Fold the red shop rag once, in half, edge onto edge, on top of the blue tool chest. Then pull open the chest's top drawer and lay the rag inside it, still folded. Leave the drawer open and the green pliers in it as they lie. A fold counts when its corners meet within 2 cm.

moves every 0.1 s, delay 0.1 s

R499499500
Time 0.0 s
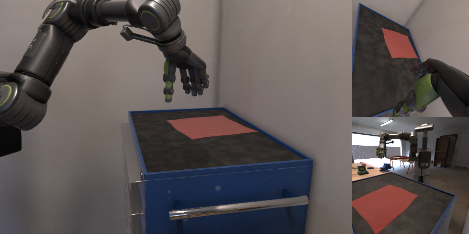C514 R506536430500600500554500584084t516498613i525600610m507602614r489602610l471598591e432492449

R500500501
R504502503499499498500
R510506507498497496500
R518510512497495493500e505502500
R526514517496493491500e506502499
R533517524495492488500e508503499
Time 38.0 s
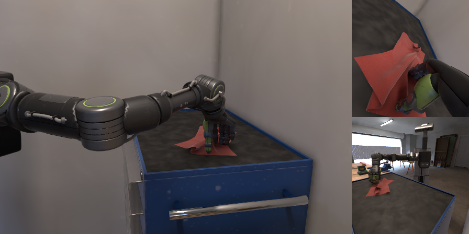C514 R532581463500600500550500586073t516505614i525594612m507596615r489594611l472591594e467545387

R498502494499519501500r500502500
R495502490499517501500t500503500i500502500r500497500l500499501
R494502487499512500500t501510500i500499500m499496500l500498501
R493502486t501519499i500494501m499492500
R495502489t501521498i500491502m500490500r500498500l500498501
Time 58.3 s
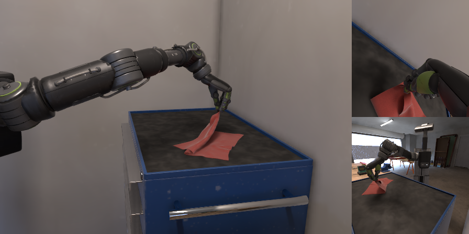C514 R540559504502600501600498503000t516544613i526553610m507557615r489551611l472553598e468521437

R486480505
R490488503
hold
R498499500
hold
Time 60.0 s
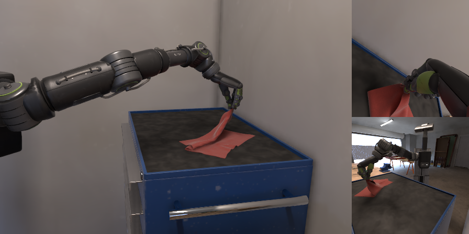C514 R553560499514599499599486500000t516544613i526553610m507557615r489551611l472553598e468525440

R506517496500501495500
R503510497
hold
hold
hold
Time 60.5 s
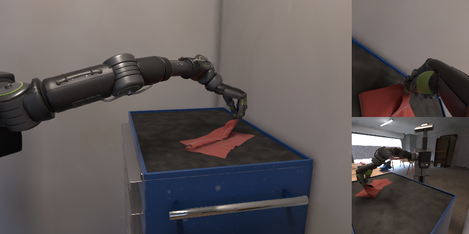C514 R556566498519598499598481499000t516544613i526553610m507557615r489551611l472553598e469526439

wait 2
R493489508501499501500
R488479517501499504500
R485473523500498505500
R482475522500497506500
R478480520500496507500
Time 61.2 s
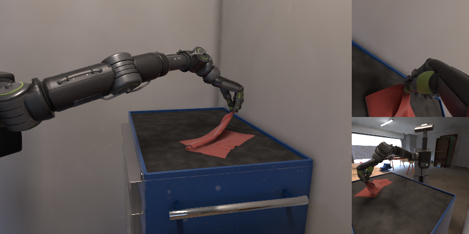C514 R552558504514599500599486501000t516544613i526553610m507557615r489551611l472553598e463526449

R473483516500496507500
R470487515499496508500
R470488513499495508500e495492503
R470492514499494507500e500492498
R473494513499494506500e503491490
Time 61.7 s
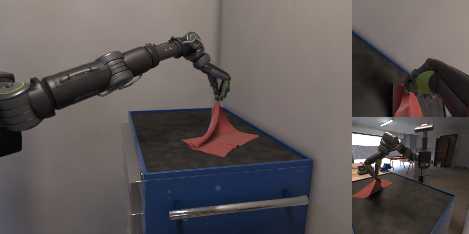C514 R539551513501600500600499509000t516544613i526553610m507557615r489551611l472553598e459523454

R473496512500494505500e503491493
R473496512500494505500e501492495
R475497511499494505500e498495498
R478497510499495505500e497498501
R486498506
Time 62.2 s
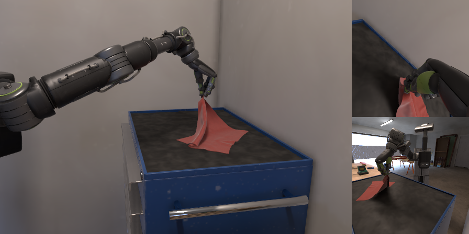C514 R526550519492600499598508519000t516544613i526553610m507557615r489551611l472553598e459520452

hold
hold
R498499499
hold
hold
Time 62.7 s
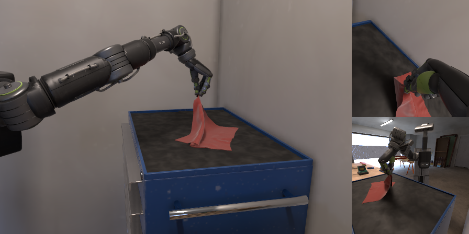C514 R524550520490600498597510520000t516544613i526553610m507557615r489551611l472553598e459520452

hold
hold
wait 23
R488498497500496500500
R476498495500492500500
R470499491501490500500
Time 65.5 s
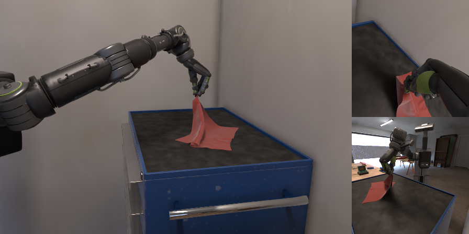C514 R520550520491600498596510525000t516544613i526553610m507557615r489551611l472553598e463518445

R469499490500490500500
R469499492500490500500
R468499493500490501500
R469499493500490501500
R470499492500490501500
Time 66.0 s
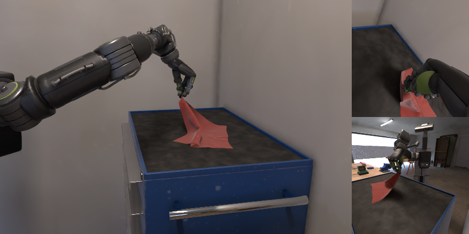C514 R506550516491600497591509541000t516544613i526553610m507557615r489551611l472553598e467515430

R473499493499491500500
R478499494499493500500
R487499497
R494500499500499501500
hold
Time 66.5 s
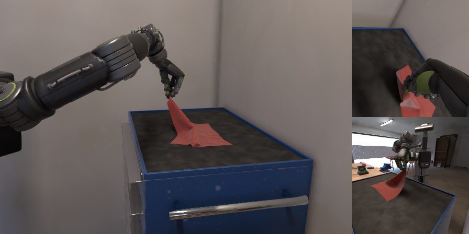C514 R497550513492600495586509550000t516544613i526553610m507557615r489551611l472553598e468515425

R499499500
hold
hold
hold
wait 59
R510500508501499498500
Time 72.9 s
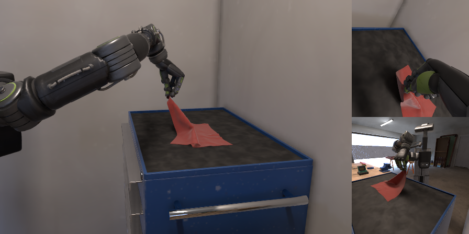C514 R497550513491600495586510550000t516544613i526553610m507557615r489551611l472553598e468515425

R521501515502499495500
R528502520503498494500e500507518
R528503519504498493500
R528505516504499493500
R526507513505500493500
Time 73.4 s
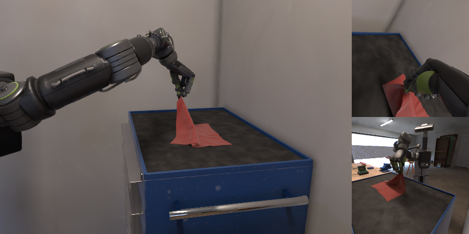C514 R510551522500600500585500552000t516544613i526553610m507557615r489551611l472553598e468517432

R524511510505500492500
R523514508505500492500
R520518506504501492500
R518520505504501493500
R514519504504501494500
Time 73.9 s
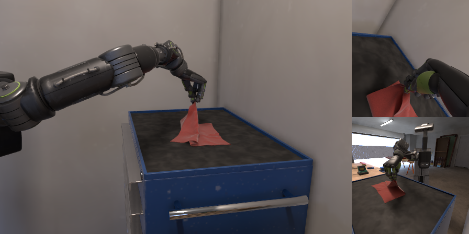C514 R522559526512599507585486551000t516544613i526553610m507557615r489551611l472553598e468521435

R512517502504501495500
R506510501
R502504500501500498500
hold
hold
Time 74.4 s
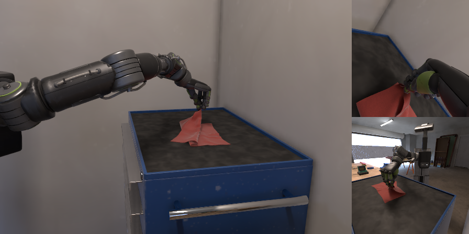C514 R526564527517598510585480550000t516544613i526553610m507557615r489551611l472553598e469523435

hold
R503506501501501498500
R509514502502501497500
R511519503502500497500
R510519503502500497500
R507518502
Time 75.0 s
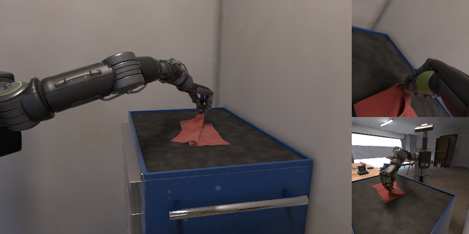C514 R530570528520597512584477549000t516544613i526553610m507557615r489551611l472553598e469525436

R505517501
R503515501e501510503
R502514501
R501508500
R500503500
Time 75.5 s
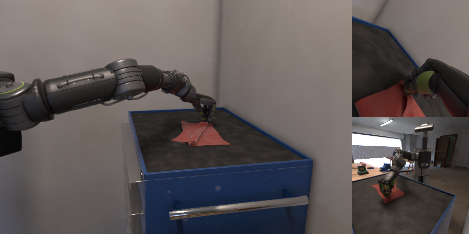C514 R532578528521597512584475548000t516544613i526553610m507557615r489551611l472553598e470529438

hold
hold
hold
hold
hold
R498498500
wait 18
R500499500t502512496i498496499m499497499r500503501l500503501
R501499501t501499500i500506502m499507500r500509502l498511502
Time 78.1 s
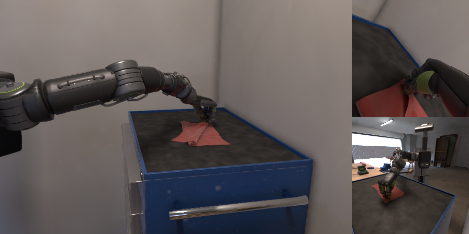C514 R533579529521597512584475548000t516544613i526553610m507557615r489552611l472553598e470529438

R502499501t500484501i500519504m500515500r500519501l499519501
R501499501t500480501i501520504m500517500r500520500l499520500
R501498500t500481500i499518502m500511499l501514499
R501498500m500507499r500507499l501509499
R501497500t500495500i499504500r500505499l501506499
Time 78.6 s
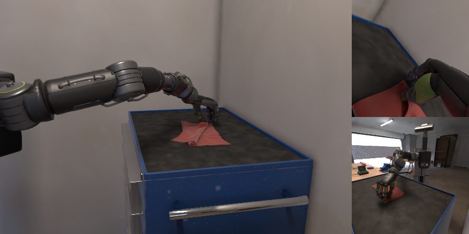C514 R534578529521597512584475548033t516525614i525575614m507574614r489573612l472573599e469530440

R501497500t500499500l500505499
R500497500
R499498500
hold
hold
R495481494500501501500t500497500i500503500m500503500r500503500l500506499
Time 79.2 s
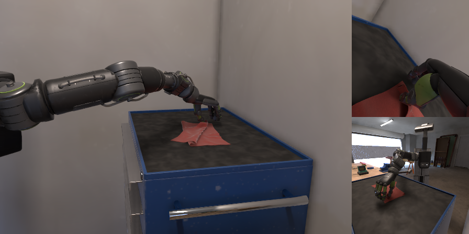C514 R535578529521597512584475548036t516524614i525576614m507576614r489576611l472575599e469530440

R491465486499502502500
R483465472498504504500
R476479460497506506500e507489459
R473489452497507507500
R473493451497507508500
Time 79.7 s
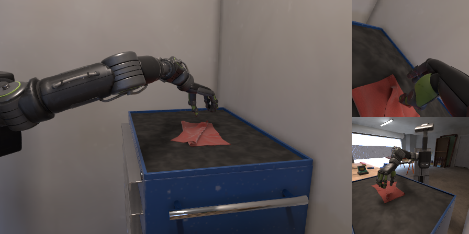C514 R526566515516598509589482542042t516521614i525579614m507579614r489579611l472580598e471524424

R471499451496507508500
R471503452496506508500
R473507455496506508500
R475508457496506508500
R478508463496506507500
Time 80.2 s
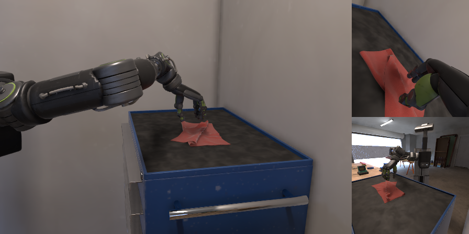C514 R513568492504600503594496533042t516521614i525579614m507579614r489579611l472581598e471528404

R482506471497504505500
R489503484498502503500
R495501494
hold
hold
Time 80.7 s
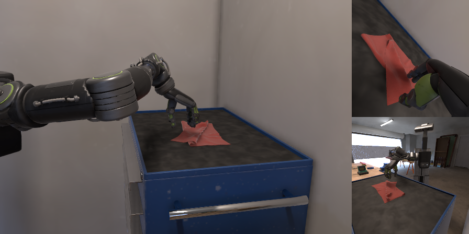C514 R509570484499600500596501530042t516521614i525579614m507579614r489579611l472581598e471531398

hold
hold
R499500499
hold
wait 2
Rt500487500i501496500m500497501r500497501l500501500
